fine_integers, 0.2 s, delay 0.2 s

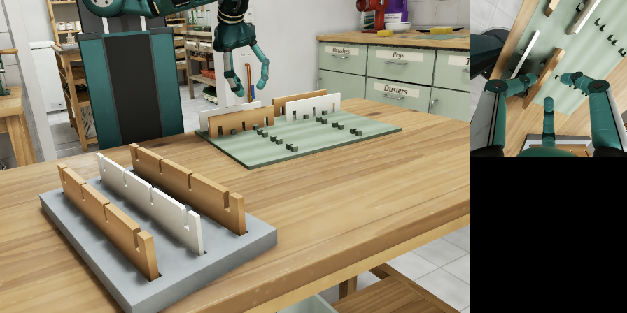R 102 251 113, 10 18 -98, 96 25 14, 46, tips 0 -31 153, 27 16 153, -27 16 152. Base. Camera 976 -11 289, -90 23 -36, 27 96 -6
10160,25143,11315,-18735,-24642,-3106,4590,0,-3123,15274,2711,1565,15258,-2704,1561,15240,0,0,0

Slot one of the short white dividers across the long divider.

5833,22891,10021,-19924,-24210,-457,4618,0,-3143,15281,2714,1540,15263,-2707,1536,15245,-14,-1,-1
